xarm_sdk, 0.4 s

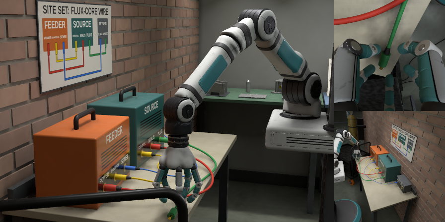R 385 533 854, -1 8 -100, -83 56 5, 59, tips 0 -38 147, 36 -12 147, 22 30 146, -22 31 146, -36 -11 146. Base. Camera 58 1760 1359, 27 -94 -20, -96 -28 1
arm.set_servo_cartesian([384.5, 533.0, 854.4, 177.0, 3.5, -124.5])
arm.set_gripper_position(318)
arm.move_thumb(0.0, -37.5, 146.5)
arm.move_index(36.0, -11.8, 146.7)
arm.move_middle(22.1, 30.2, 146.2)
arm.move_ring(-22.1, 30.7, 146.5)
arm.move_little(-35.6, -11.3, 146.3)
base.move(0.0, 0.0, 0.0)

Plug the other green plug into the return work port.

arm.set_servo_cartesian([382.2, 532.5, 819.1, 177.2, 3.4, -124.5])
arm.set_gripper_position(319)
arm.move_thumb(0.0, -38.0, 146.7)
arm.move_index(36.7, -12.5, 146.5)
arm.move_middle(22.3, 31.1, 146.9)
arm.move_ring(-22.1, 30.6, 146.5)
arm.move_little(-35.7, -11.3, 146.3)
base.move(0.1, 0.0, 0.0)
